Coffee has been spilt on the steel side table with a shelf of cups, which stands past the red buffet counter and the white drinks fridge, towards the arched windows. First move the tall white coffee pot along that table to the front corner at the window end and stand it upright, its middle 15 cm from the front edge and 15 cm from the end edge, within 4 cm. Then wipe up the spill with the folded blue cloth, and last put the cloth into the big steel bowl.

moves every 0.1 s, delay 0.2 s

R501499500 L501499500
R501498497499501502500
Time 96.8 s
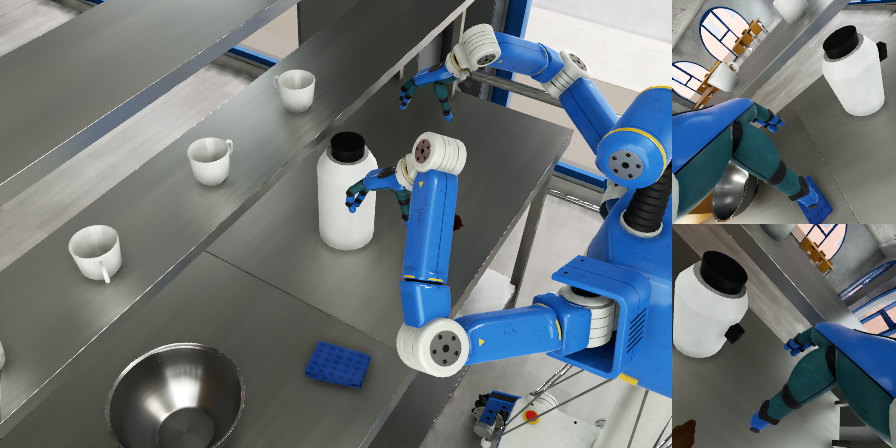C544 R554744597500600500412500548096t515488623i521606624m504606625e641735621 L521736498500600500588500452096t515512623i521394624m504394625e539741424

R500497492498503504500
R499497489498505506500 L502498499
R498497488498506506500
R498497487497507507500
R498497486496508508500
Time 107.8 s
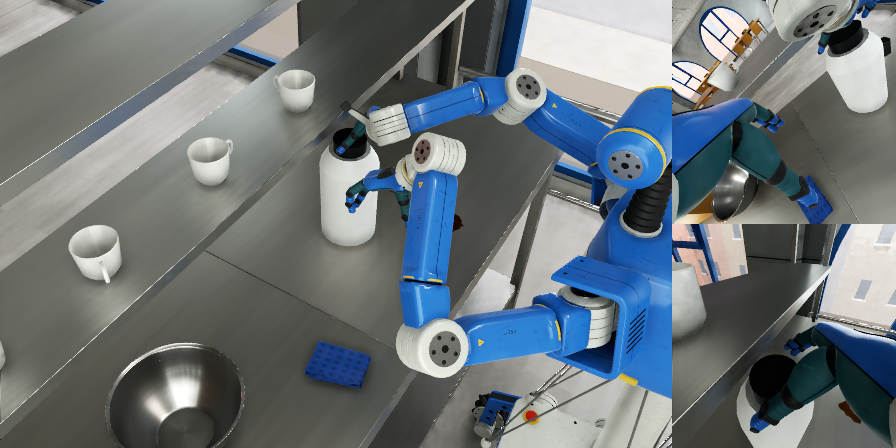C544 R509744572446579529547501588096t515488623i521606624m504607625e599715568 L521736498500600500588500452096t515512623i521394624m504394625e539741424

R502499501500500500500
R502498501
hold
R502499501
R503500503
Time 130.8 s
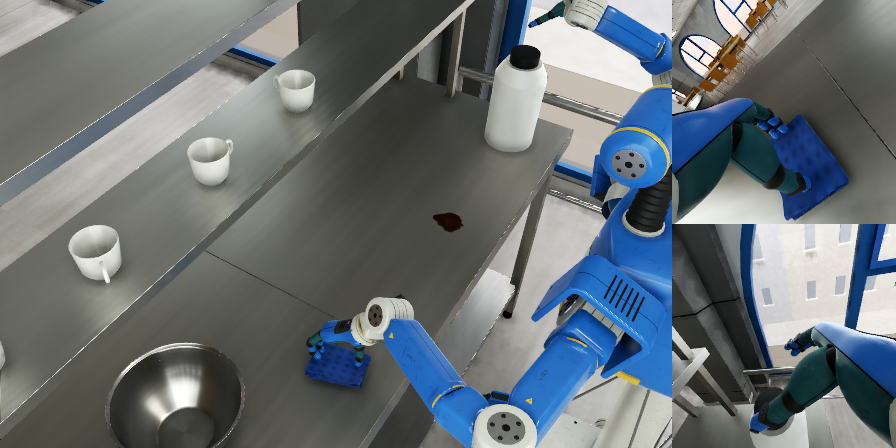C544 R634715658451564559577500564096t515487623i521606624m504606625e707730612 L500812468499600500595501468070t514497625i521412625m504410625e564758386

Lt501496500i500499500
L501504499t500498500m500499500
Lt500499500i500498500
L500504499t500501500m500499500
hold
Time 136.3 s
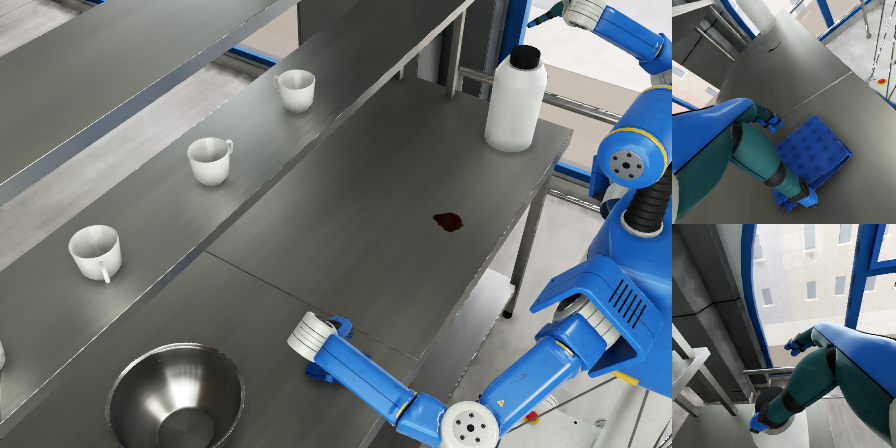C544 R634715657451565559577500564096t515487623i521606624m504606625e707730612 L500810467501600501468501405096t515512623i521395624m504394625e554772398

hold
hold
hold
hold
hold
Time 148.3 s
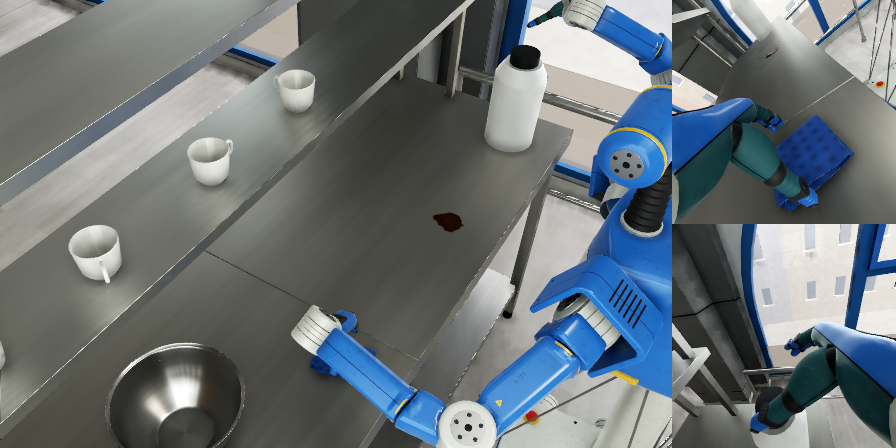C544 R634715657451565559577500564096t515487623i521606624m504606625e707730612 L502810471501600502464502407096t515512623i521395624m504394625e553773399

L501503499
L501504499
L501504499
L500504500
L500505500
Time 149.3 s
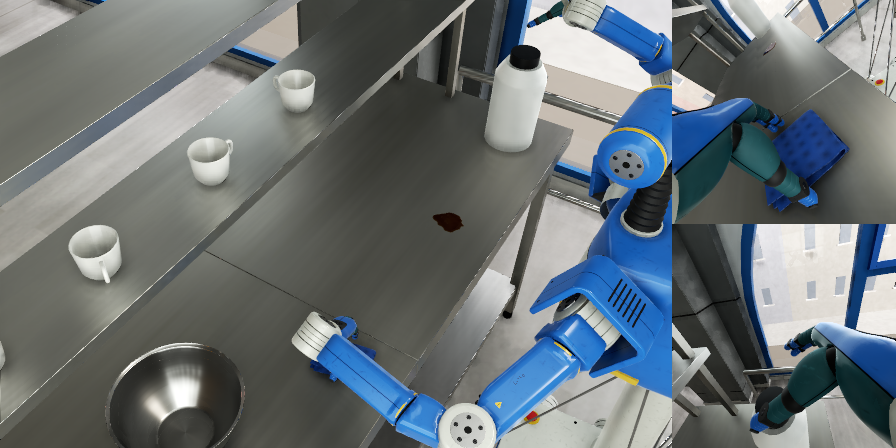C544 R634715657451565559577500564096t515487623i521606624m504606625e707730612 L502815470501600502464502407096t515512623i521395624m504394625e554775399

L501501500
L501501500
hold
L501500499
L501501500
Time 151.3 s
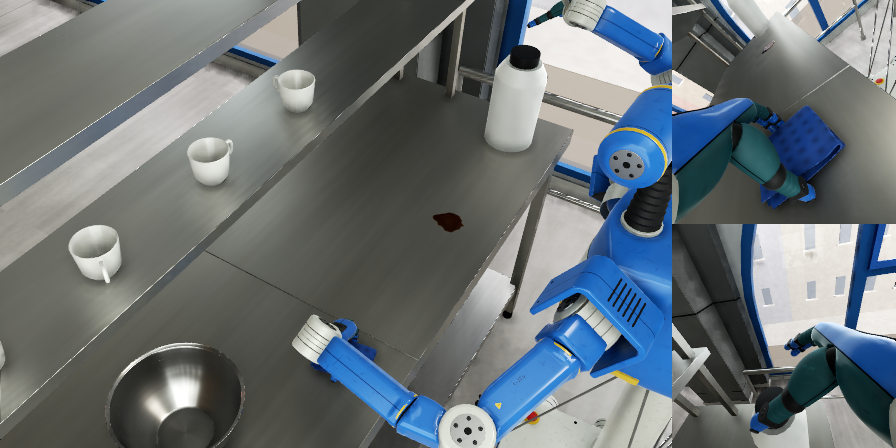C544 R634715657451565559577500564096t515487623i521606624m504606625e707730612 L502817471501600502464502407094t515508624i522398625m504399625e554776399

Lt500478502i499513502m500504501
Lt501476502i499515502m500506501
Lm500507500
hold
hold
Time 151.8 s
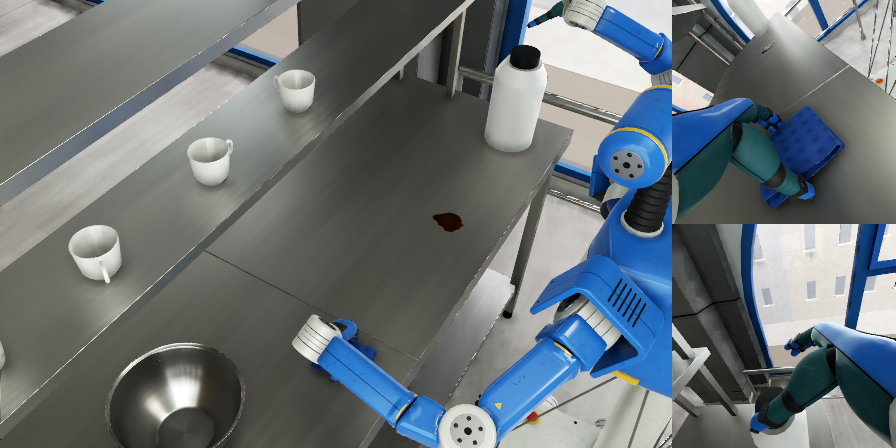C544 R634715657451565559577500564096t515487623i521606624m504606625e707730612 L502817471501600502464502407091t515505624i521399625m504399625e554776399

L501496500
L501494500
L501493501
L502494501
L502495502
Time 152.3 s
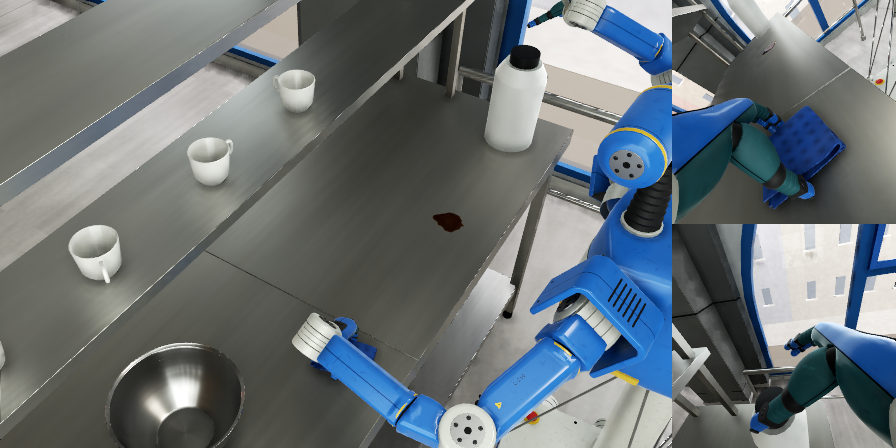C544 R634715657451565559577500564096t515487623i521606624m504606625e707730612 L502815471501600502464502407089t515505624i521400625m504400625e554775399

L502497502
L502499503t501480500i500512501m500505500
L502500503i500512501
L502500502t501484499i500511500m500505500
Lt501489499i500511499m500507500
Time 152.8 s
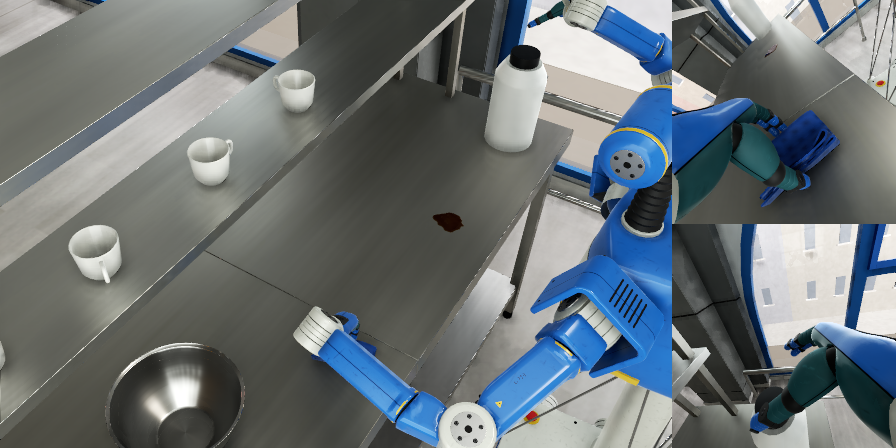C544 R634715657451564559577500564096t515487623i521606624m504606625e707730612 L503813472501600502464502407066t515490625i521411626m504406625e553774400

L501500500t500493499i500508499
Lt501492499i500509499m500507500
L500501499t501491498i500509499m500506499
L500499499t500495499i500506499m500503499
L500496498499500500500t500505500i500499500m500498500
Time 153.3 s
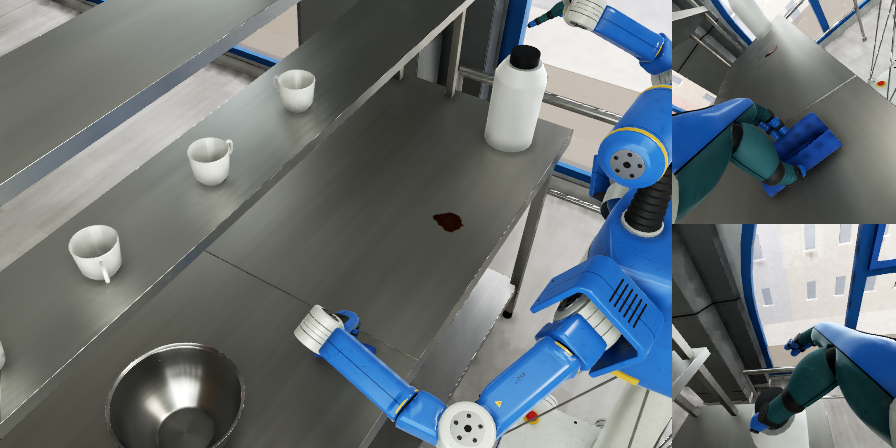C544 R634715658451565559577500564096t515487623i521606624m504606625e707730612 L504812473501600502464502407051t515483624i521418626m504415625e553774400

L500494498t500512500i500494500m500496500
L500491498t500512500i500493500m500496501
L500489499
L500489499
L501489499
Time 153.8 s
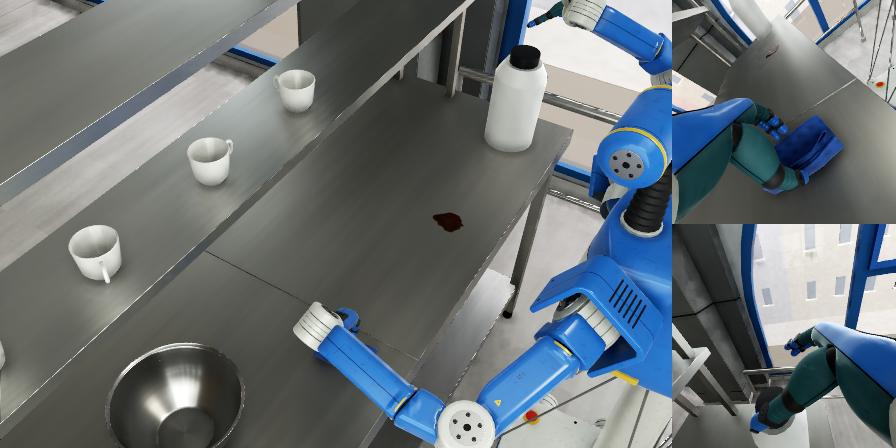C544 R634715657451565559577500564096t515487623i521606624m504606625e707730612 L503809472501600501464501407064t515492624i521413625m504413625e553773400

L501490499
L500491499
L500493499
hold
hold
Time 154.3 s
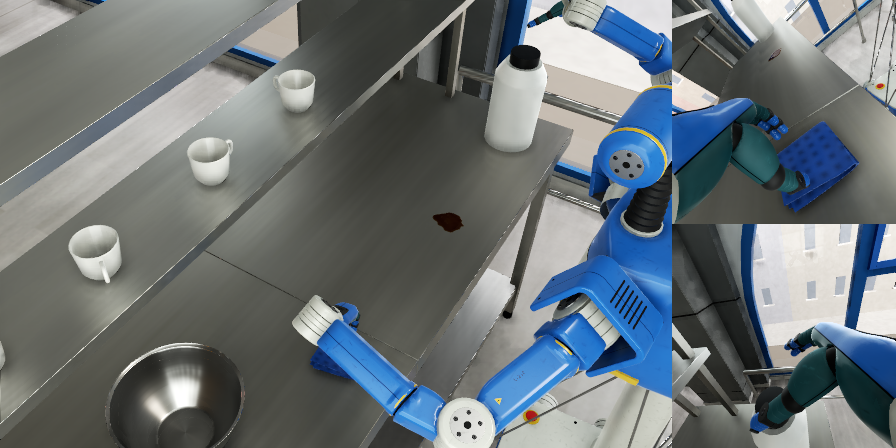C544 R634715657451565559577500564096t515487623i521606624m504606625e707730612 L503805472501600501464501407066t515494624i521412625m504413625e552771400

hold
L501500499500501500500t500493500i500506500m500505500
L501503500
L500505500500501500500i500506500m500505500
L500506499500502500500t500497500i500502500m500501499
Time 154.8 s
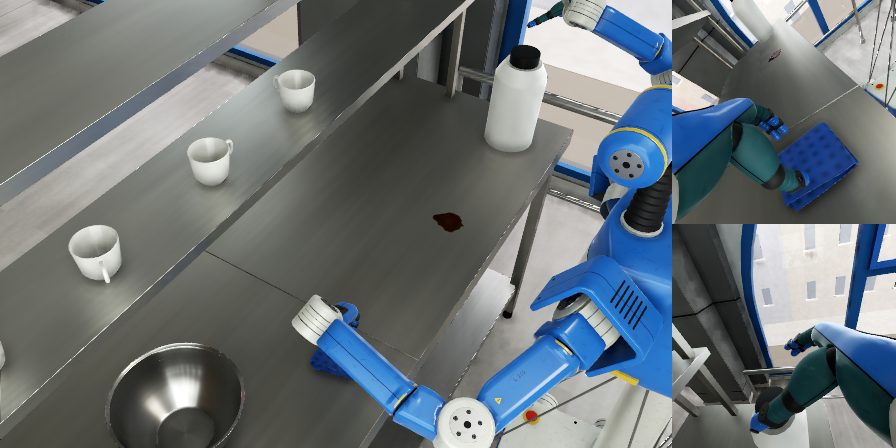C544 R634715657451565559577500564096t515487623i521606624m504606625e707730612 L503805472501600501463501407060t515491624i521415625m504415626e552771400

L500507499500502500500t500490500i500506500m500503500
L500507499500502500500t500497500i500503500m500502500
L500507499500502501500t500502500i500499500
L501506499500502501500i500498500
L501505499500502500500
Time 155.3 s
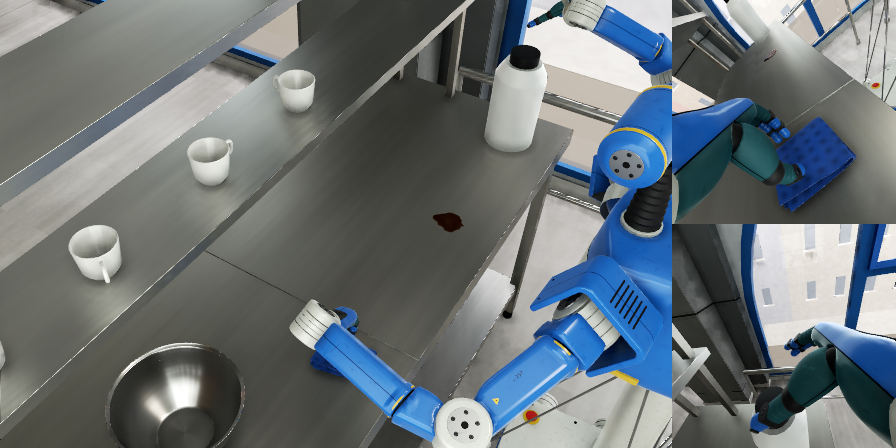C544 R634715657451565559577500564096t515487623i521606624m504606625e707730612 L502809472501600501460501408046t515483624i521422625m504420625e552773401

L501504499
hold
hold
hold
L500500499
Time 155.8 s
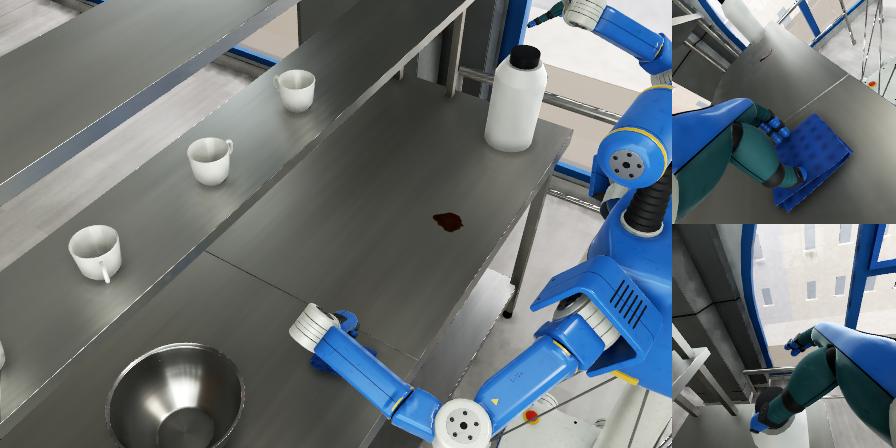C544 R634715657451565559577500564096t515487623i521606624m504606625e707730612 L502811472501600501458501409052t515487624i521420625m504420625e552774402

L500501499
L501502500
hold
Lt500500501
hold
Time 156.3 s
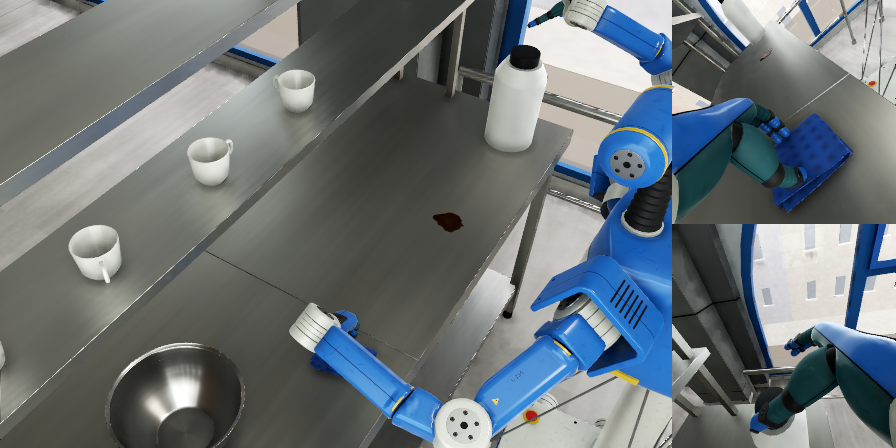C544 R634715658451564559577500564096t515487623i521606624m504606625e707730612 L502811472500600501458501409052t515487624i521420625m504420625e552774402

Lm499499500
L500503499m500499500
hold
hold
Lt500495499i500505500m500505500
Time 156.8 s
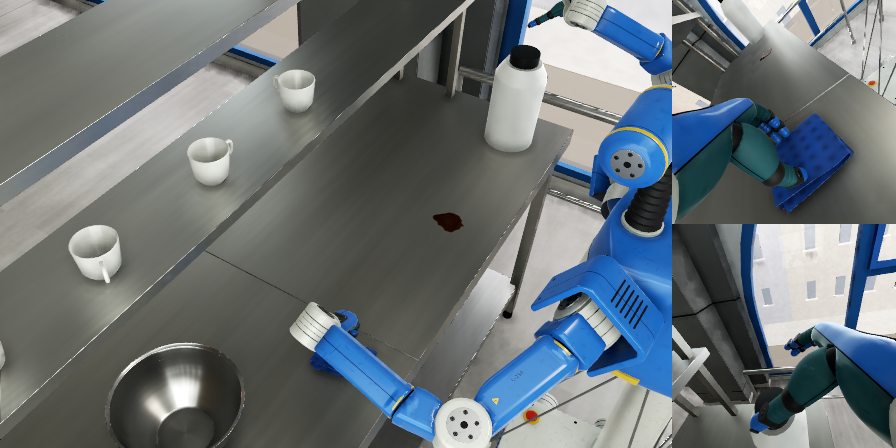C544 R634715658451565559577500564096t515487623i521606624m504606625e707730612 L503811472500600500458500409052t515487625i521420625m504419625e552774402

hold
Lt500495500i500505500m500505500
Lt500495500i500505500m500505500
L501502499i500505500m500505500
Lt500495500i500505500m500505500
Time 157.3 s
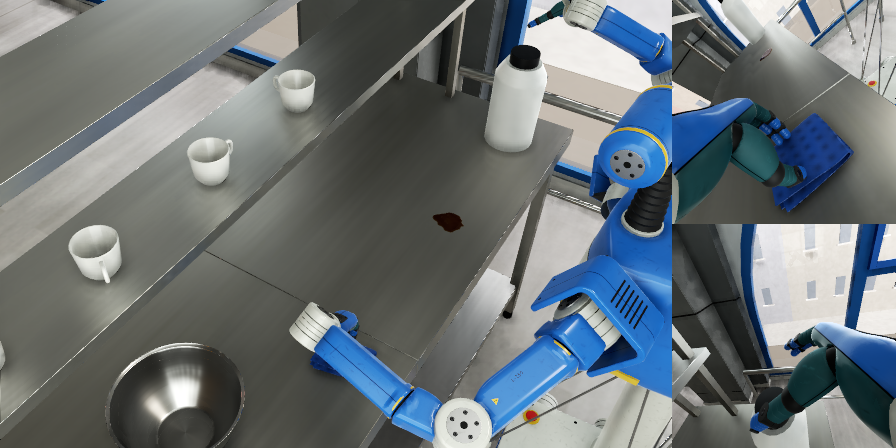C544 R634715658451565559577500564096t515487623i521606624m504606625e707730612 L502811472500600500458500409045t515485624i521425625m504425625e552774402

Lt500495500i500505500m500505500
Lt500494500i500505500m500505500
Li500505500m500505500
Lt500493500i500505500m500505500
Li500505500m500505500
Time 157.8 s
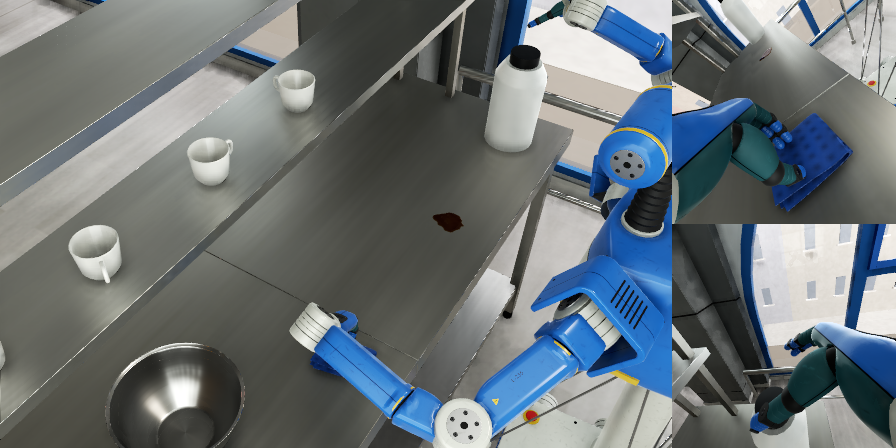C544 R634715657451564559577500564096t515487623i521606624m504606625e707730612 L502811472500600500458500409036t515484625i521432625m504433625e552774402

Lt500492499i500505500m500505500
Lt500491499i500505500m500505500
Li500505500m500505500
Lt500493500i500505500m500505500
Lt500495500i500506500m500505500
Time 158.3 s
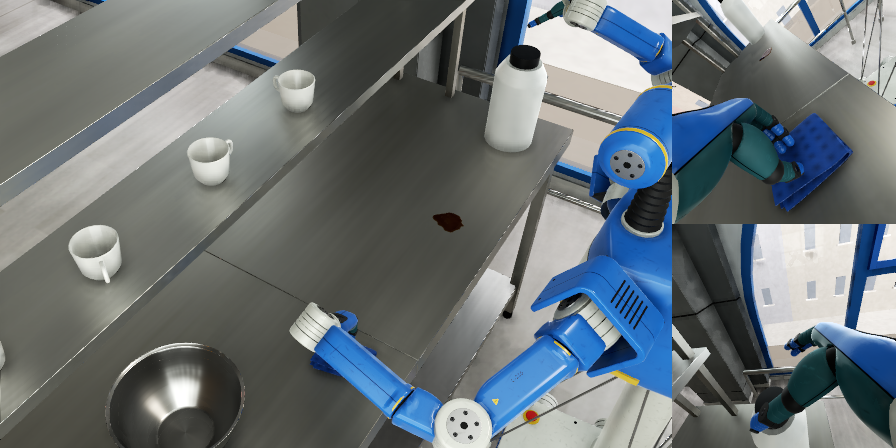C544 R634715657451564559577500564096t515487623i521606624m504606625e707730612 L503811472500600500458500409023t515478624i521440626m504440625e552774402

Lt500495500i500506500m500505500
Lt500493500i500501500m500505500
L500503498t500494500i500500499
Lt500494500
Lt500494500
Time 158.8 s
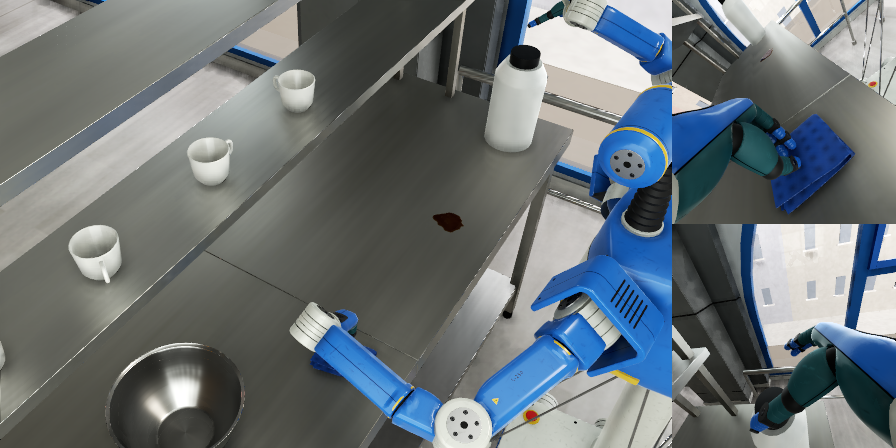C544 R634715658451565559577500564096t515487623i521606624m504606625e707730612 L503811472501600501458501409008t515470625i521444626m504448626e552775402

Lt500494500
Lt500493500
Lt500492499
hold
L501502500t502485495i499508498m500504498
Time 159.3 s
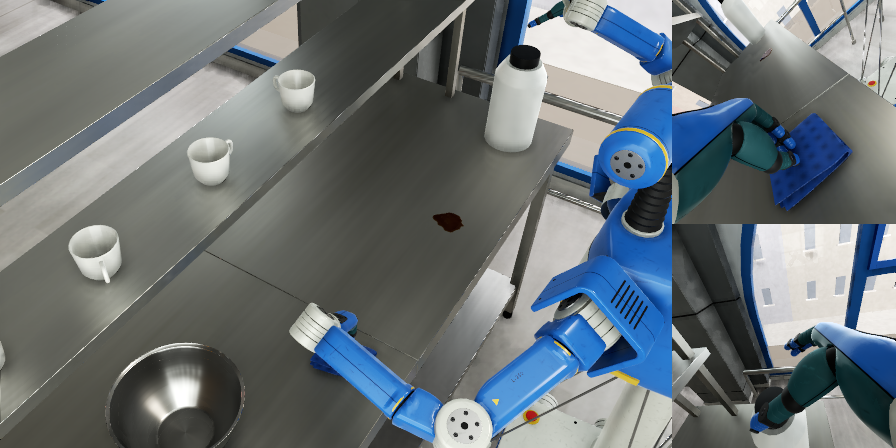C544 R634715657451564559577500564096t515487623i521606624m504606625e707730612 L502811471500600500458500409003t515465626i521444625m504449625e552774402

Lt503475489i499515494m500508496
Lt504470484i499519490m501510494
L501501500t504473486i499518491m501509495
L500501500
L500502500
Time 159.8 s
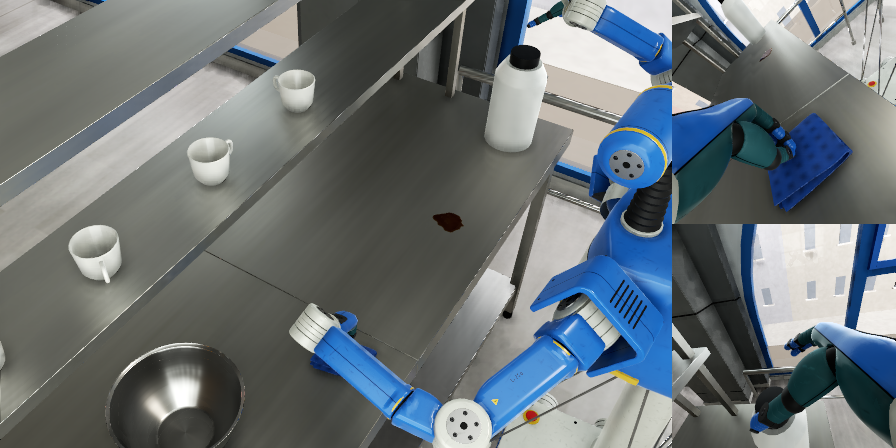C544 R634715658451565559577500564096t515487623i521606624m504606625e707730612 L503812472501600501458501409000t515455622i520448624m506452624e552775402

hold
hold
hold
hold
hold
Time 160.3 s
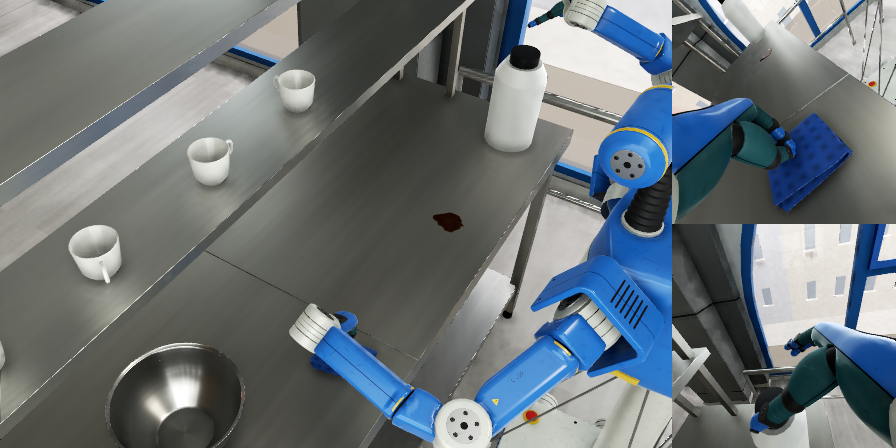C544 R634715657451564559577500564096t515487623i521606624m504606625e707730612 L503812472501600501458501409000t515455623i520448624m506453624e552775402

hold
hold
hold
L500503500
hold
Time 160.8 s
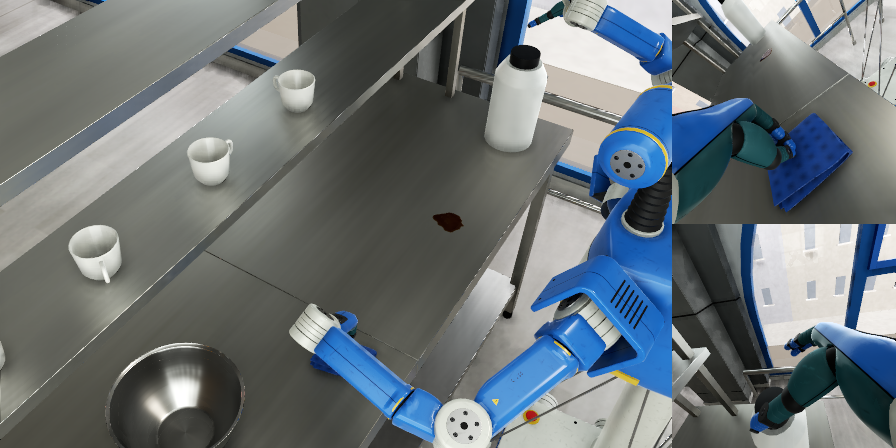C544 R634715657451564559577500564096t515487623i521606624m504606625e707730612 L503812472501600501458501409000t515455623i520448624m506453624e552775402

hold
L500502500
hold
hold
hold
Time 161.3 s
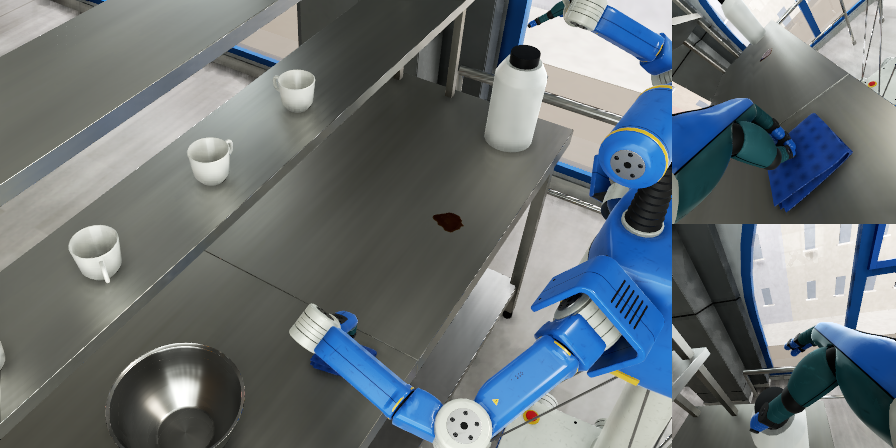C544 R634715657451564559577500564096t515487623i521606624m504606625e707730612 L503812472501600501458501409000t515455623i520448624m506453624e552775402

hold
hold
L500498499t503480490i500512494m499504497
L499497499t500506501i501491502m499485503
L499495500t500531504i501471503m499464504
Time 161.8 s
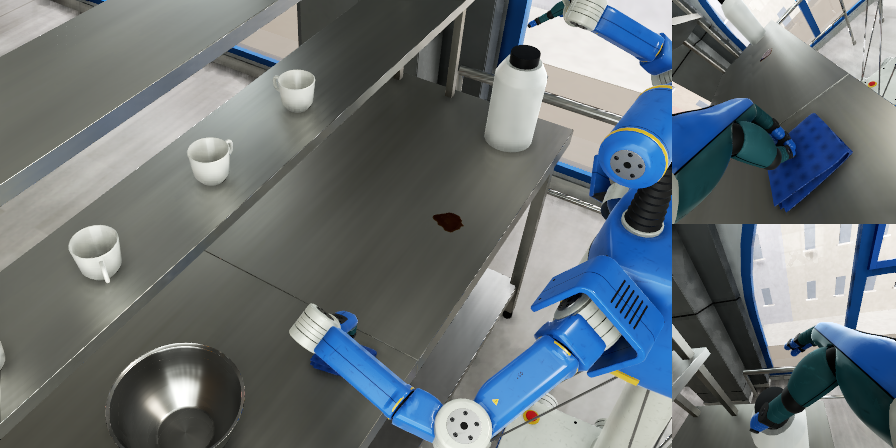C544 R634715657451564559577500564096t515487623i521606624m504606625e707730612 L503812472501600501458501409000t515455623i520448624m506453624e552775402

L500493500t500540504i502460501m499456502
Lt500539500i499469499m500468499
Lt500523498i499484498m500484497
hold
hold
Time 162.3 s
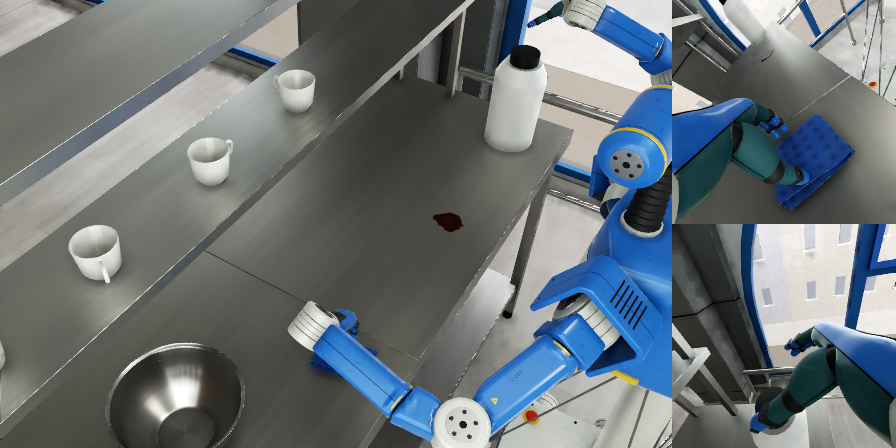C544 R634715657451565559577500564096t515487623i521606624m504606625e707730612 L502810472501600501458501409071t516494626i522408626m504408626e552774402

Li500499500
hold
hold
hold
hold
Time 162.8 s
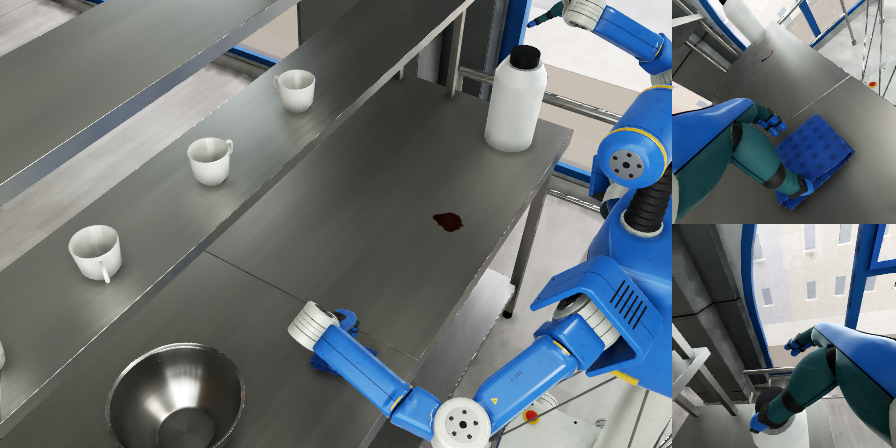C544 R634715657451565559577500564096t515487623i521606624m504606625e707730612 L502810472501600501458501409082t515502624i521405626m504405625e552774402

hold
hold
hold
hold
hold
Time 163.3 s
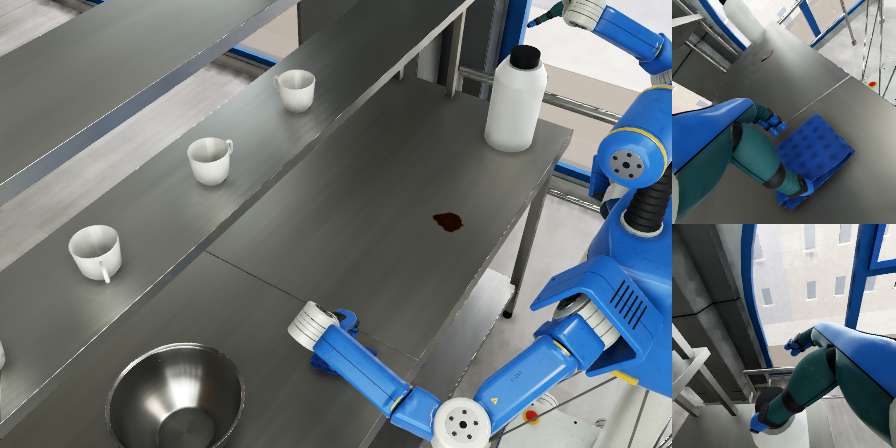C544 R634715657451565559577500564096t515487623i521606624m504606625e707730612 L502810472501600501458501409082t515502624i521405626m504405625e552774402

hold
hold
hold
hold
hold
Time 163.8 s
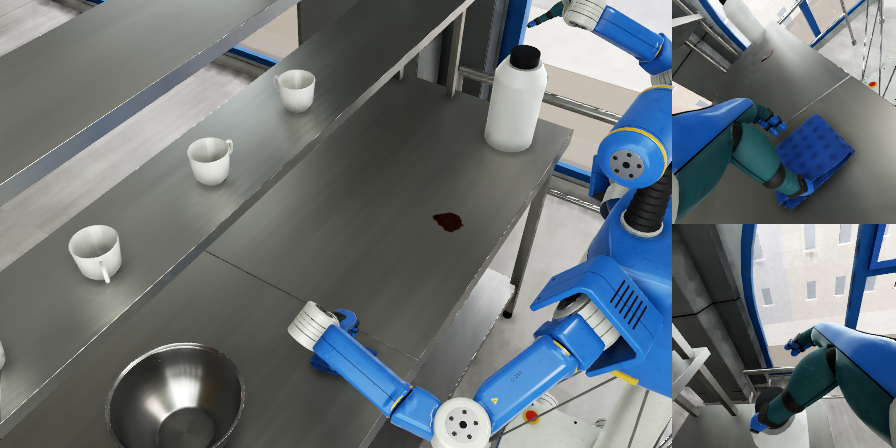C544 R634715657451565559577500564096t515487623i521606624m504606625e707730612 L502810472501600501458501409082t515502624i521405626m504405625e552774402

hold
hold
hold
hold
hold
